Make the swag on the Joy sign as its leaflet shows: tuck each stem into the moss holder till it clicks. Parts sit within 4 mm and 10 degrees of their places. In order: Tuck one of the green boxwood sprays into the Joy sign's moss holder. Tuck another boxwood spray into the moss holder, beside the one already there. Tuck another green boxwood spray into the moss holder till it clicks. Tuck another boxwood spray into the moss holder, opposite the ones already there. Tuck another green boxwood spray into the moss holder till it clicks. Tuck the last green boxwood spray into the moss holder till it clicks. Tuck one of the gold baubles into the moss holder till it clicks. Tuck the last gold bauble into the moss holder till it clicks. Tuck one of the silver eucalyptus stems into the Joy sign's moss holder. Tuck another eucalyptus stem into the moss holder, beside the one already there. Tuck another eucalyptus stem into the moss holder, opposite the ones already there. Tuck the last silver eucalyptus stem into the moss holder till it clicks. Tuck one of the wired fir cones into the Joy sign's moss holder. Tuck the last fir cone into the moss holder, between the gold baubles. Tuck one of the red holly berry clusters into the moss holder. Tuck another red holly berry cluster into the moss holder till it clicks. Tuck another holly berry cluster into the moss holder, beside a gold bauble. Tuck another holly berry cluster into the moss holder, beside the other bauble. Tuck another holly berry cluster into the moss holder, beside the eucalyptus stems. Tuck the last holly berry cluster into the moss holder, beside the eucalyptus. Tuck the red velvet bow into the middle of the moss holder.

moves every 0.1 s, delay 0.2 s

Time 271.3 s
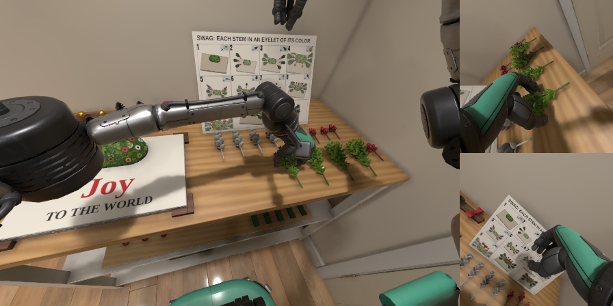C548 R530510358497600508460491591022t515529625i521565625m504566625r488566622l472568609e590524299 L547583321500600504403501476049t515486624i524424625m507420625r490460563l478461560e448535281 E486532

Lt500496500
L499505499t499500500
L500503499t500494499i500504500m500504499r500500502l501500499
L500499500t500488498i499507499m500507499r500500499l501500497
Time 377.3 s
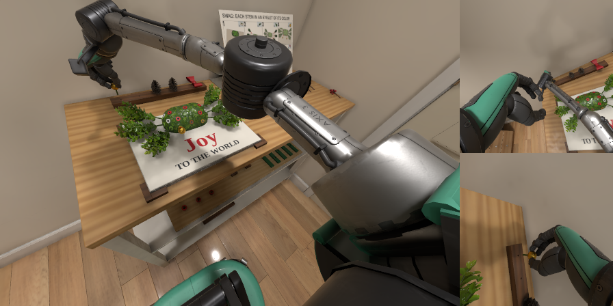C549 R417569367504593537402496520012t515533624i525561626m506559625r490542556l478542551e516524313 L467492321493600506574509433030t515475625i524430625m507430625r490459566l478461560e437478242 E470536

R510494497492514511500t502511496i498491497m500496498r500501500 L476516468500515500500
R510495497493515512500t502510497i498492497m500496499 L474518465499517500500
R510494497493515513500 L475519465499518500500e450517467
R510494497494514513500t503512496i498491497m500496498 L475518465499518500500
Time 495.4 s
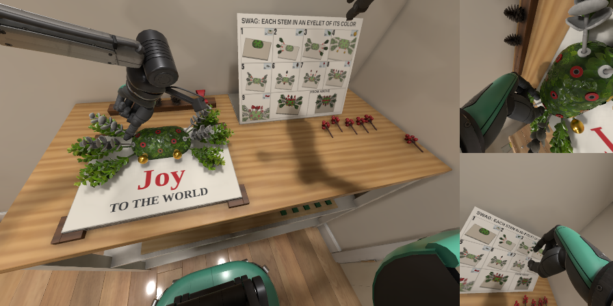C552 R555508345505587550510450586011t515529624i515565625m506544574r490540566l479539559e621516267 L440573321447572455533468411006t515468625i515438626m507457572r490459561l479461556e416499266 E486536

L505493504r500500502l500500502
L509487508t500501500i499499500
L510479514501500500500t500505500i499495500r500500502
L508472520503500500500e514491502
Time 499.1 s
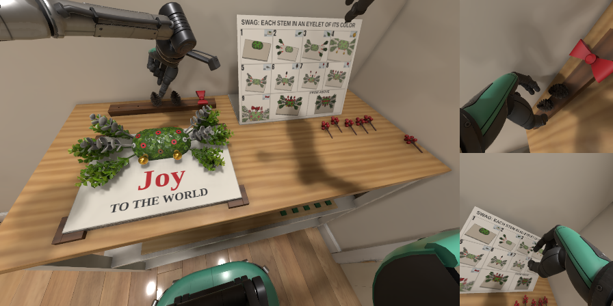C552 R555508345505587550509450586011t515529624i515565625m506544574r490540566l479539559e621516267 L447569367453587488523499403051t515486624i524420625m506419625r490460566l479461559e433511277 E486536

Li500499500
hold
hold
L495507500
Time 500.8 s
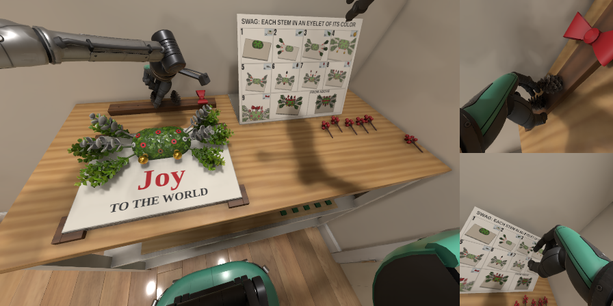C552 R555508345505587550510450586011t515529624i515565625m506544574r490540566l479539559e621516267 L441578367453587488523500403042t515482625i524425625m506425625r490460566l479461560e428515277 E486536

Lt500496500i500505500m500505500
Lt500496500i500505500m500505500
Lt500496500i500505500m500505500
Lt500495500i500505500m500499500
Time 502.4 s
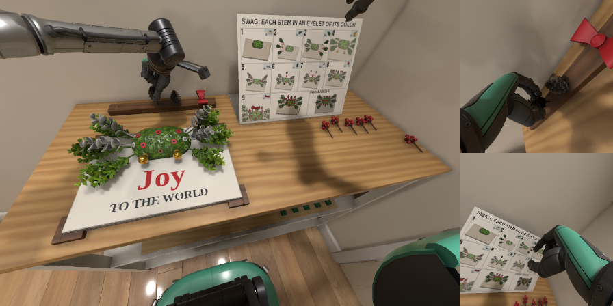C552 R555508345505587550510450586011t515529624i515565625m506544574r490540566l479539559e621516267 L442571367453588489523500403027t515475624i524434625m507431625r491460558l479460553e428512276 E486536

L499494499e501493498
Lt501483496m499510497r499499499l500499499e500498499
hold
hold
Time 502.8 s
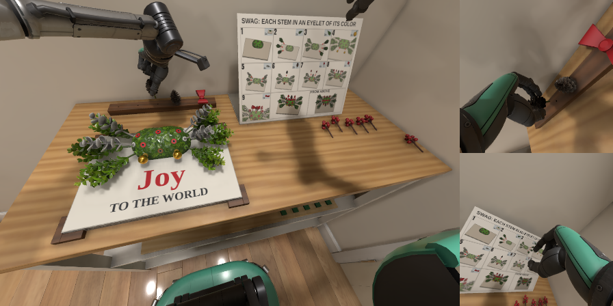C552 R555508345505587550510450586011t515529624i515565625m506544574r490540566l479539559e621516267 L441568367453588489523500403027t516475624i524434625m506431625r490459557l479459552e428510275 E486536

Lr500499499
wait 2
L504496493497500499500
L508493487493500498500
L509492484489500496500
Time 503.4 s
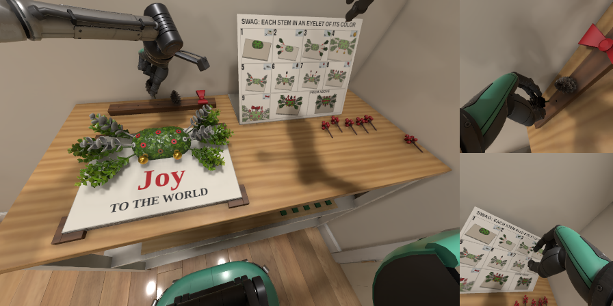C552 R555508345505587550509450586011t515529624i515565625m506544574r490540566l479539559e621516267 L442568366453588487523498403027t516474624i524434625m506431626r490458556l478458551e428510275 E486536

L508493483485500494500
L508494482482500494500
L508495482481499494500
L508496483481499495500
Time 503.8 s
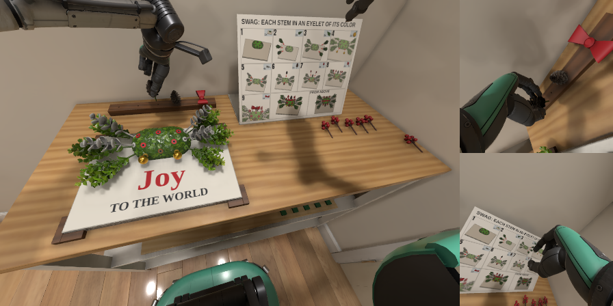C552 R555508345505587550510450586011t515529624i515565625m506544574r490540566l479539559e621516267 L445565360459587473522481404027t516474624i524434625m506431626r490458556l478458551e429510276 E486536

L508495483482500495500
L509496482482500496500
L508497482481500496500
L508497482481500497500
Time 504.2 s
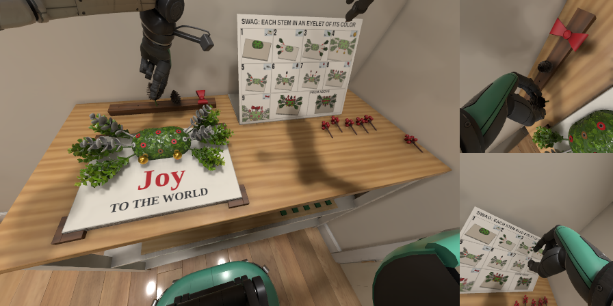C552 R555508345505587550510450586011t515529624i515565625m506544574r490540566l479539559e621516267 L449563351466580451520455413027t516474624i524434625m506431626r490458556l478458551e436512278 E486536

L509498481482500497500
L510501479484500498500
L509504477488500499500
L506508481493500499500
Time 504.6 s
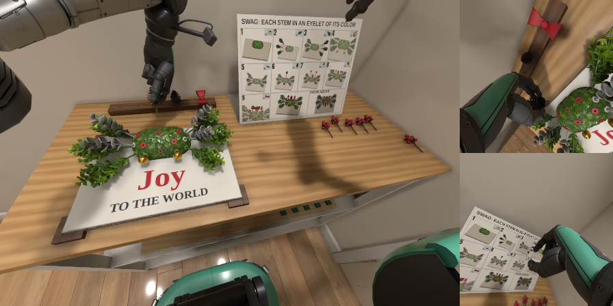C552 R555508345505587550510450586011t515529624i515565625m506544574r490540566l479539559e621516267 L453562343470566431516433428027t516474624i524434625m506431626r490458556l478458551e444516280 E486536

L502509488
L501507494
hold
hold
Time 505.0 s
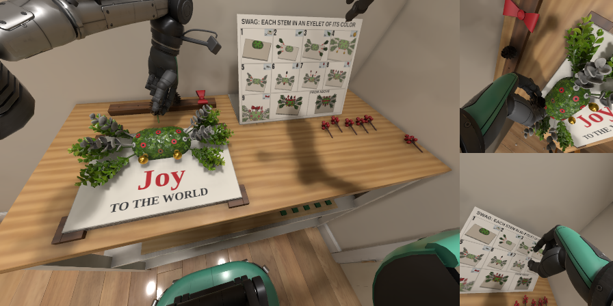C552 R555508345505587550509450586011t515529624i515565625m506544574r490540566l479539559e621516267 L456565336470560426515426434027t516474624i524434625m506431626r490458556l478458551e439517280 E486536

hold
hold
L501500499498500500500
L501500499497500499500
L501500499
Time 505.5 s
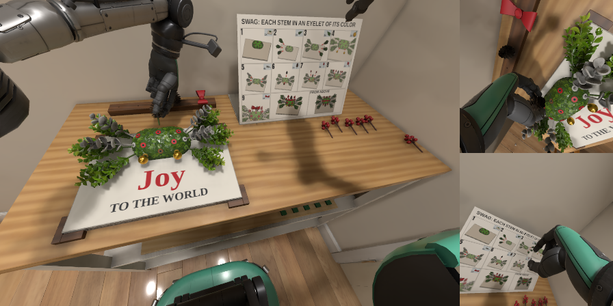C552 R555508345505587550510450586011t515529624i515565625m506544574r490540566l479539559e621516267 L456566336471560426515426434027t516474624i524434625m506431626r490458556l478458551e440517280 E486536

hold
hold
Lt500484496i499506499m500511496r500499499
hold
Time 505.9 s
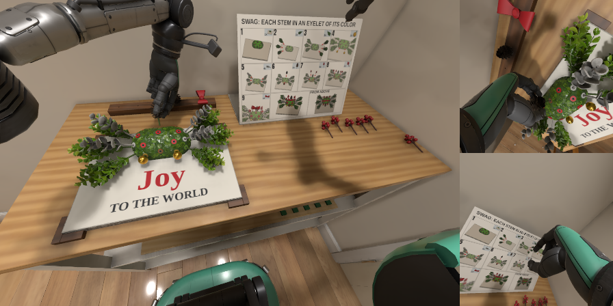C552 R555508345505587550510450586011t515529624i515565625m506544574r490540566l479539559e621516267 L456566336471558424515424436026t516474624i524434625m506431626r490458556l478458551e441518280 E486536

hold
L500501499501500501500
L500502498
L501502498
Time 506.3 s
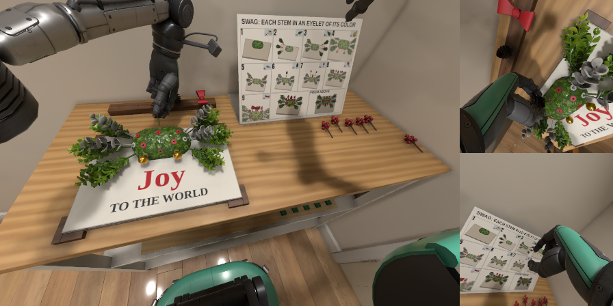C552 R555508345505587550510450586011t515529624i515565625m506544574r490540566l479539559e621516267 L456566335471559424515425436026t516474624i524435625m506431625r490457556l478458551e440518280 E486536

L501502497
L501503497
L500503497
hold
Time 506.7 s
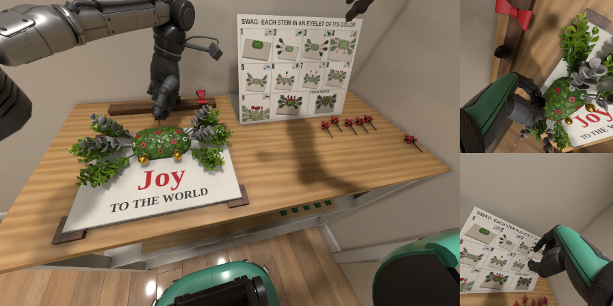C552 R555508345505587550510450586011t515529624i515565625m506544574r490540566l479539559e621516267 L457567334470559425515425435026t516474624i524435625m506431625r490457556l478458551e439518280 E486536

hold
hold
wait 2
L500502498
L501504496
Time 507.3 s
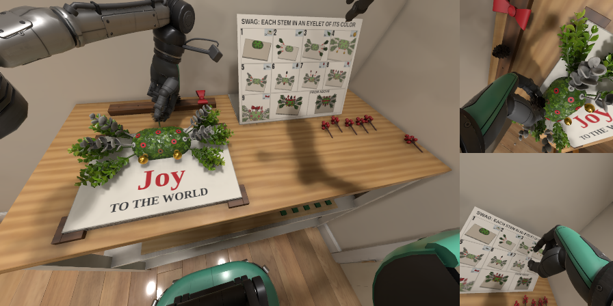C552 R555508345505587550510450586011t515529624i515565625m506544574r490540566l479539559e621516267 L456568334471559425515425436026t515474624i524435625m506431625r490457556l478458551e438518279 E486536

L501505495
L500504496
L500503497
L501502497
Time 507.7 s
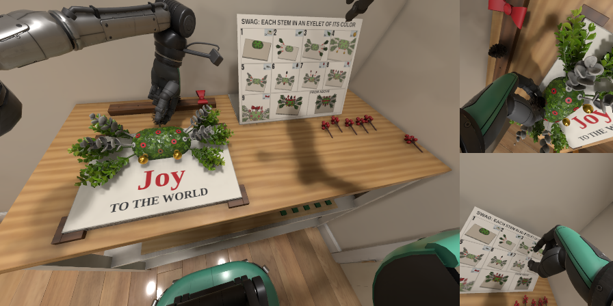C552 R555508345505587550509450586011t515529624i515565625m506544574r490540566l479539559e621516267 L457569333470559425515425436026t515474624i524435625m506431625r490457556l478458551e436518279 E486536

L500502498
hold
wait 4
L499500500t500488497i499504499m500508497
Lt500496499i500501500m500503499
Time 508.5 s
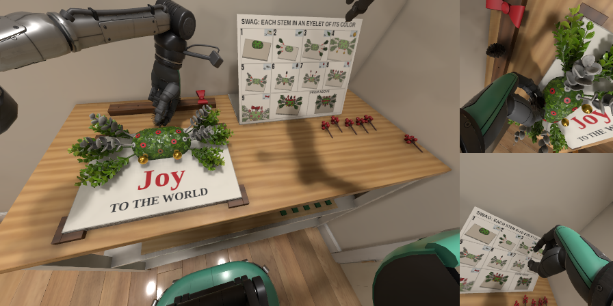C552 R555508345505587550510450586011t515529624i515565625m506544574r490540566l479539559e621516267 L457570332470559425515425436029t515477624i524435625m506431625r490457556l478458551e435518279 E486536

Lt500501500i500499500m500499500
Lt500501500
Lt500501500i500498500m500498500
Lt500502500i500497500m500497500
Lt500505500i500492500m500494500r500501501l500501501
Lt500506500i500492500r500501502l501502503
Lt500504500i500494500r500502506l501502505
Li500497500r500501504
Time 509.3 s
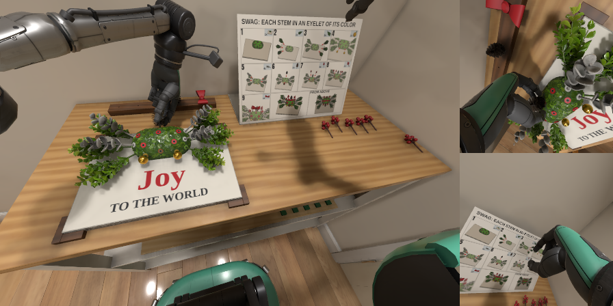C552 R555508345505587550510450586011t515529624i515565625m506544574r490540566l479539559e621516267 L457570332470559425516425436038t515480624i524429625m506426625r490457556l478459551e435518279 E486536

R498499499 L501499501r500501506
R491497497 L503494508r500501505l500500502
R481494494499500500500 L504487515501501500500
R469492492497500500500 L499481519503503499500l500500502
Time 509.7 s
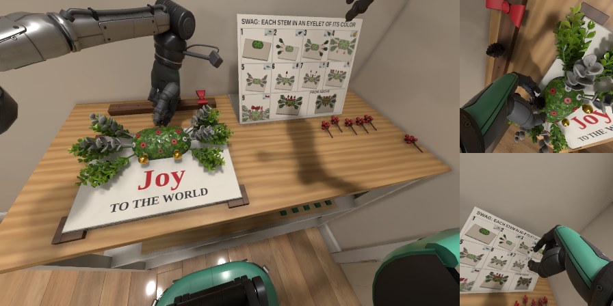C552 R554508344505587550510450586011t515529624i515565625m506544574r490540566l479539559e620515267 L457569333471559425516425436044t515483624i524424625m506424625r490460564l479461556e437519280 E486536

R459490490495500500500 L492479519506506498500l500500502
R451489489494500501500 L488482515509510496500
R447489488493500501500 L488486509511512494500
R445490488492500501500 L489487506512513493500
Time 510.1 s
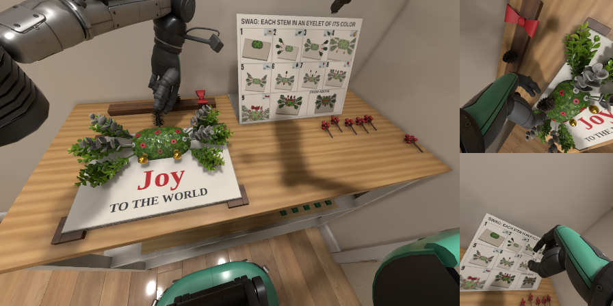C552 R541505341505589545510454588011t515529624i515565625m506544574r490540566l479539559e610505277 L456562341467564430510429430044t515483624i524424625m506424625r490460566l478461559e441516279 E486536

R446489488492500501500 L489488505512514493500
R447489488493499501500e455468513 L489489505512514492500
R447489488493499501500e453469509 L489490505511513491500
R446489488493500501500e451474508 L488489504510513491500
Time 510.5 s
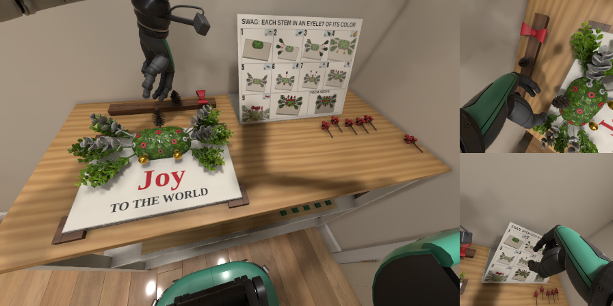C552 R518501335503594535510465593011t515529624i515565625m506544574r490540566l479539559e592492286 L451558344462577449489442419044t515483624i524424625m506424625r490460566l478461559e425511275 E486536

R446490488492500501500e448479507 L487489505510514491500
R447490488492500501500e448484504 L486491505509514490500e471501485
R447490489493500501500e447487501 L487490505509513489500
R447490489493500502500e446489498 L486490504508513489500
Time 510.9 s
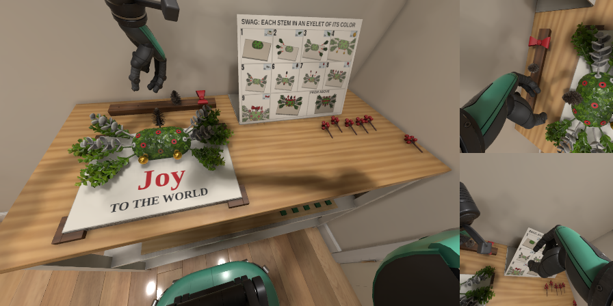C552 R496497330503597524510476596011t515529624i515565625m506544574r490540566l479539559e570482288 L446554347465588470466458416044t515483624i524424625m506424625r490460566l478461559e412511269 E486536

R447489488493500502500e446491495 L486490504508514489500
R449490488494499501500e447494492 L486491505508514488500
R453492489495499501500e450497488 L486491505507513488500
R462493492497500501500e458499487 L485492505506513488500
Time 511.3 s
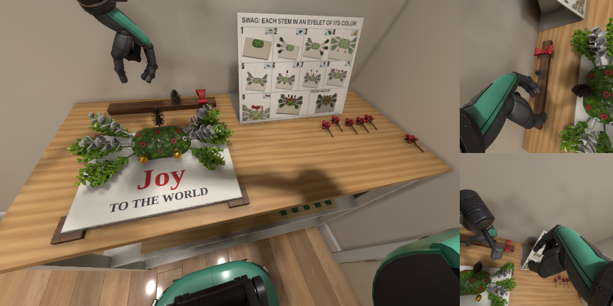C552 R471493324502599512511488599011t515529624i515565625m506544574r490540566l479539559e547478286 L440550350477597490442478422044t515483624i524424625m506424625r490460566l478461559e403514263 E486536

R471494494499500501500e469498486 L485491506505513487500
R484496496500500501500e484497490 L486490506505514487500
L486491505504513487500
L485490507503511489500
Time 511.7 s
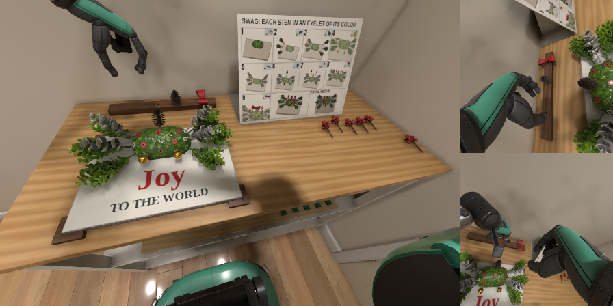C552 R459490321501600508510491599011t515529624i515565625m506544574r490540566l479539559e533477280 L435546352492600500427494432044t515483624i524424625m506424625r490460566l478461559e399518261 E486536

L484490508502509491500
L490493505501506495500
L496497502
hold
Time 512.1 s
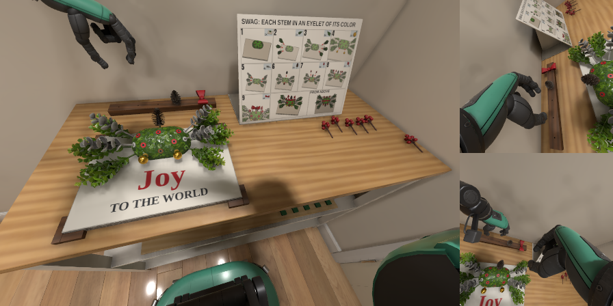C552 R458490321501600509511491599011t515529624i515565625m506544574r490540566l479539559e533477280 L429542355508600505417509444044t515483624i524424625m506424625r490460566l478461559e402520263 E486536

hold
hold
hold
B499498501
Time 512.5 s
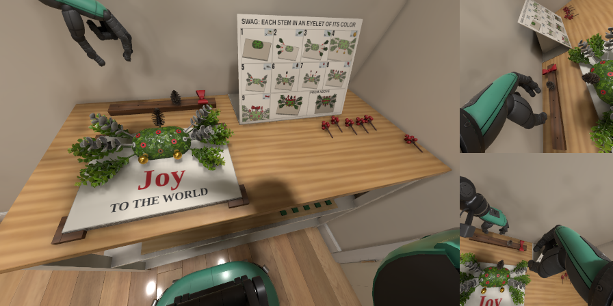C552 R458490321501600509511491599011t515529624i515565625m506544574r490540566l479539559e533477280 L428542356507600505417509445044t515483624i524424625m506424625r490460566l478461559e402520264 E486536

B497492504
B495482509
B492472513
B489464517
B486457521
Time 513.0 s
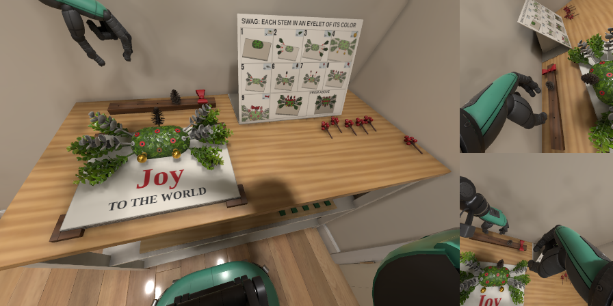C552 R458490321501600509510491599011t515529624i515565625m506544574r490540566l479539559e536477280 L428543356508600505417509445044t515483624i524424625m506424625r490460566l478461559e405520263 E486536

B485450525
B484445527
B483442528
B482441529
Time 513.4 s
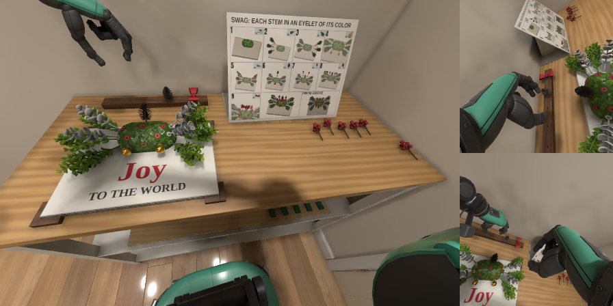C552 R458490321501600509511491599011t515529624i515565625m506544574r490540566l479539559e534477281 L428542356507600505417509445044t515483624i524424625m506424625r490460566l478461559e403520264 E486536

B482440529
B483442528
B484445527
B485451525
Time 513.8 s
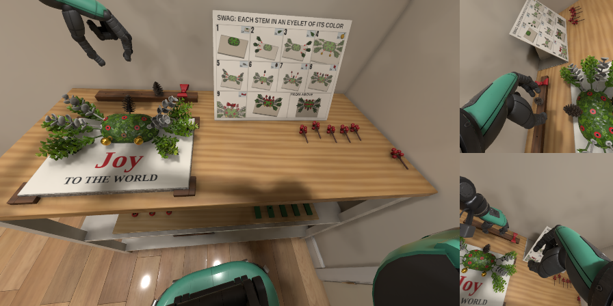C552 R458490321501600509511491599011t515529624i515565625m506544574r490540566l479539559e533477281 L428542356507600505417509445044t515483624i524424625m506424625r490460566l478461559e402520264 E486536

B486457521
B489464517
B492473513
B494483509
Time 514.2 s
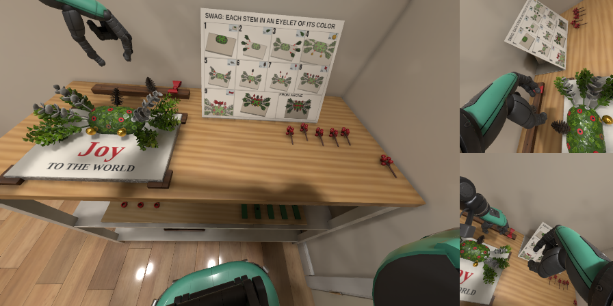C552 R458490321501600509511491599011t515529624i515565625m506544574r490540566l479539559e534477281 L428542356507600505417508445044t515483624i524424625m506424625r490460566l478461559e403520263 E486536

B497492504
hold
hold
hold
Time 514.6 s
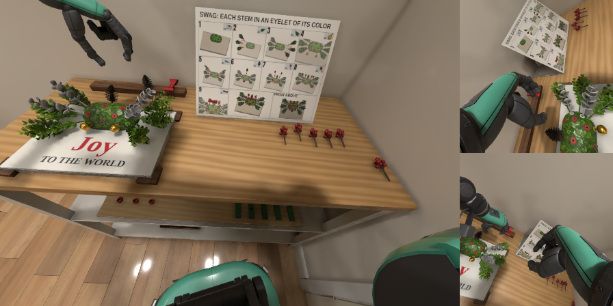C552 R458490321501600509511491599011t515529624i515565625m506544574r490540566l479539559e533477281 L428542356507600505417509445044t515483624i524424625m506424625r490460566l478461559e402520264 E486536

hold
hold
hold
hold
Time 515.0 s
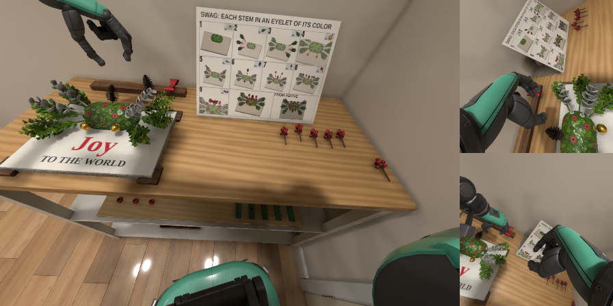C552 R458490321501600509511491599011t515529624i515565625m506544574r490540566l479539559e533477280 L428542356507600505417509445044t515483624i524424625m506424625r490460566l478461559e402520264 E486536

L501503506501499501500t500502500i500497500m500497500
L503507513503497503500t500504500i500496500m500495500
L505511519506494505500i500496500
L505514521508491508500
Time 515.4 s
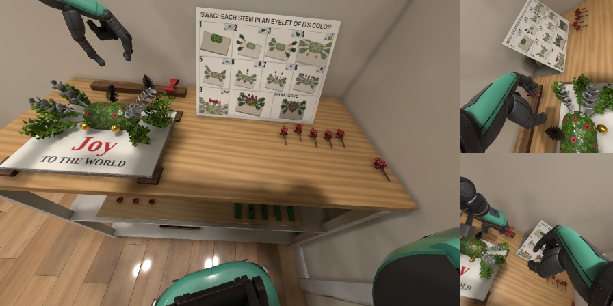C552 R458490321501600509511491599011t515529624i515565625m506544574r490540566l479539559e534477280 L429543357506600506418508444046t515484624i524423625m506423625r490460566l478461559e404520265 E486536

L506516521510489510500
L506516521510489511500
L506516522510489511500
L507517522509489511500
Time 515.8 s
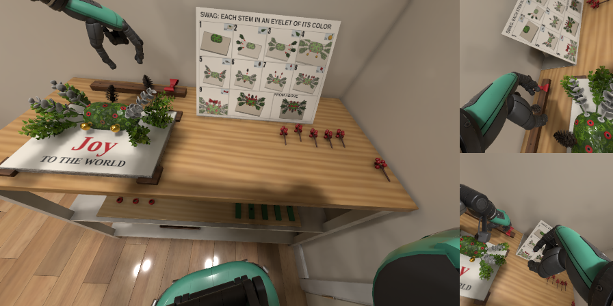C552 R458490321501600509511491599011t515529624i515565625m506544574r490540566l479539559e534477280 L430550368490598518426505433052t515487624i524420625m506419625r490460566l478461559e404522265 E486536

L507518522509489511500
L507518522509489512500e512496508
L506518522508489512500
L505517522508490512500
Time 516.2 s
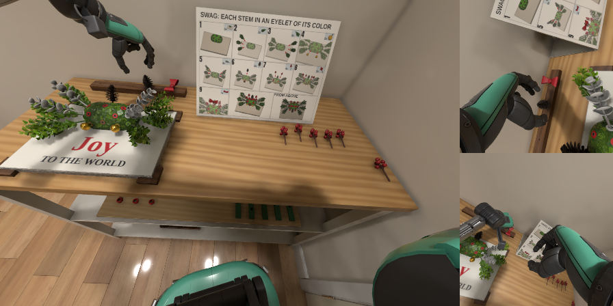C552 R458490321501600509511491599011t515529624i515565625m506544574r490540566l479539559e533477280 L431557376474593525436502423052t515487624i524420625m506419625r490460566l478461559e407522268 E486536

L503520522506492510500
L501521521504494507500
L498518515503496504500
L495514508
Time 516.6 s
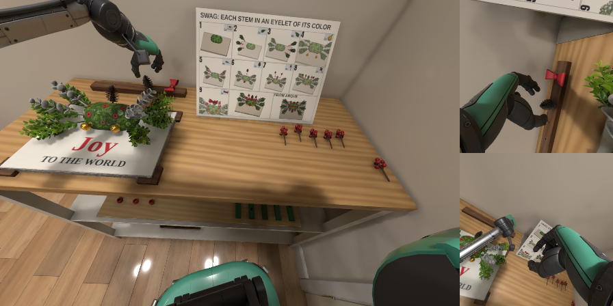C552 R458490321501600509511491599011t515529624i515565625m506544574r490540566l479539559e533477280 L432566387455585528447500415052t515487624i524420625m506419625r490460566l478461559e417523274 E486536

L495507503
hold
hold
L501500500
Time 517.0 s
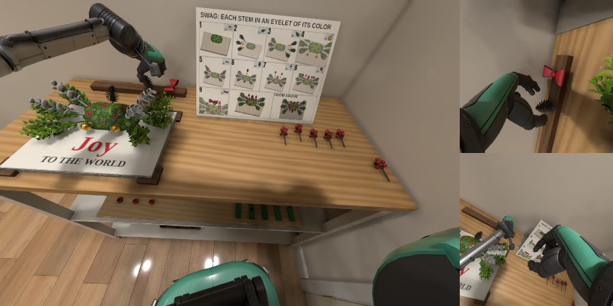C552 R458490321501600509511491599011t515529624i515565625m506544574r490540566l479539559e534477280 L431570389454584528449500414052t515487624i524420625m506419625r490460566l478461559e419525275 E486536

hold
hold
hold
L495506501
L491514503
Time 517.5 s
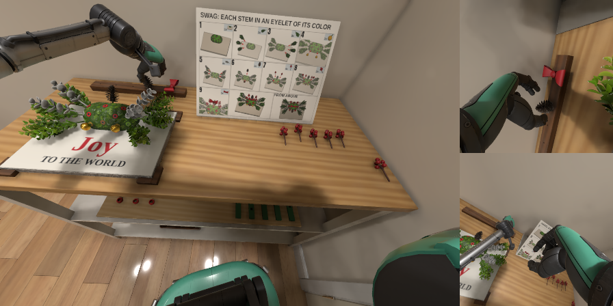C552 R458490321501600509511491599011t515529624i515565625m506544574r490540566l479539559e534477280 L431570389453584528448500414052t515487624i524420625m506419625r490460566l478461559e419526275 E486536

L489518505
L491516506
L493513504
L495508502
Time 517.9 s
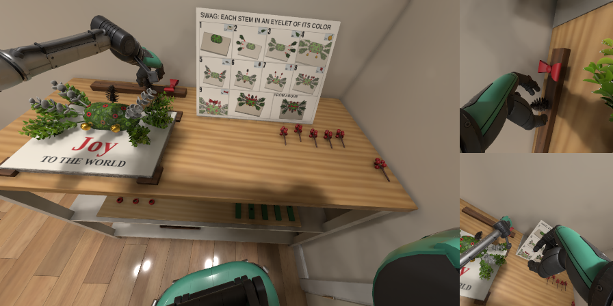C552 R458490321501600509511491599011t515529624i515565625m506544574r490540566l479539559e534477280 L427576391454584528449500414052t515487624i524420625m506419625r490460566l478461559e420529275 E486536

L497504501
hold
hold
Lt500496500i500503500m500503500
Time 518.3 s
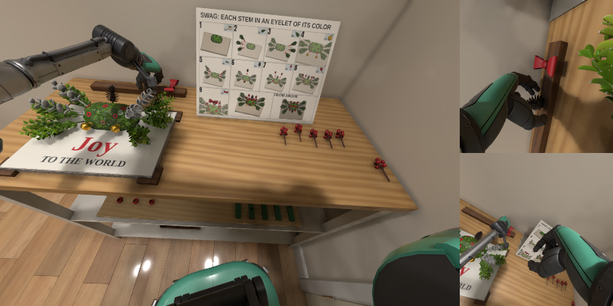C552 R458490321501600509511491599011t515529624i515565625m506544574r490540566l479539559e534477280 L425579392453584528449500414052t515487624i524420625m506419625r490460566l478461559e421531276 E486536

Lt500494500i500505500m500505500
Lt500494500m500505500
Lt500496500i500505500m500505500
Lt500496500i500505500m500505500
Lt500496500i500505500m500505500
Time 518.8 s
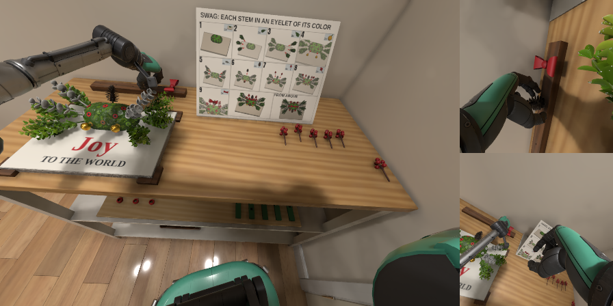C552 R458490321501600509511491599011t515529624i515565625m506544574r490540566l479539559e534477280 L425579392453584528449500414041t515481624i524425625m506425625r490460566l478461559e421531276 E486536

Lt500496500i500504500m500505500
Lt500496500i500504500m501500500
Lt500496500i500504500
Lt500496500i500504500
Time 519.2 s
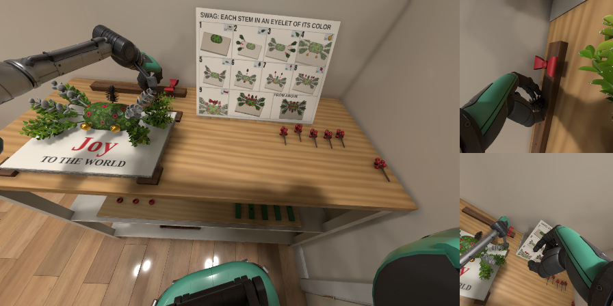C552 R458490321501600509511491599011t515529624i515565625m506544574r490540566l479539559e533477280 L425579392453584528448500414032t515476624i524431625m506428626r490460566l478461559e421531276 E486536

Lt500496500i500505500
Lt500498499i499501500m499503499
Lt501492498i499504499m499506498r500500499l501500499
Lt501485496i499506498m499509498r500500497l501500497
